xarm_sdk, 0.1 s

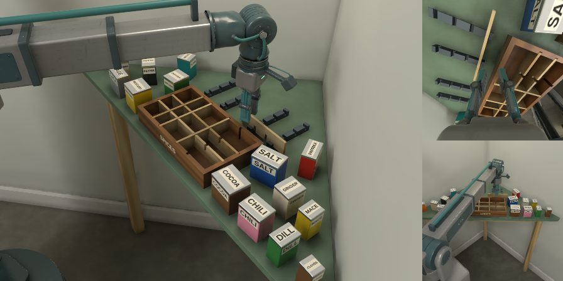R 760 270 90, -1 0 -100, -41 -91 0, 24. Camera 782 -543 711, -11 74 -66, 99 14 0
arm.set_servo_cartesian([759.7, 269.7, 89.6, -180.0, 0.5, -24.0])
arm.set_gripper_position(212)

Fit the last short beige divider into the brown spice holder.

arm.set_servo_cartesian([779.0, 276.5, 89.6, -179.7, 0.1, -35.5])
